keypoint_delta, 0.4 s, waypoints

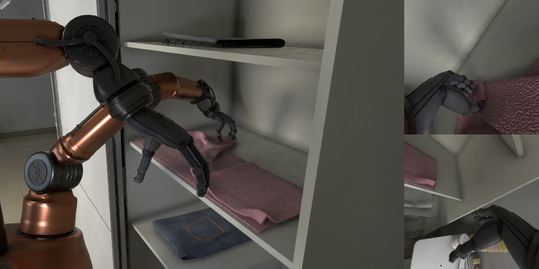R -40 211 429, 0 100 0, 98 0 -19, 81, tips 13 -10 103, 18 89 104, 3 90 105, -11 90 102. L 102 369 1118, 6 100 3, -89 7 -44, 31, tips 12 -18 105, 18 -61 105, 3 -61 105, -11 -62 102. Camera 1373, 1 30 95, 100 -3 0

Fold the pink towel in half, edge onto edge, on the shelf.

R500500500 L500502500520499509482501491t501481494i500511497m500505498r500505500
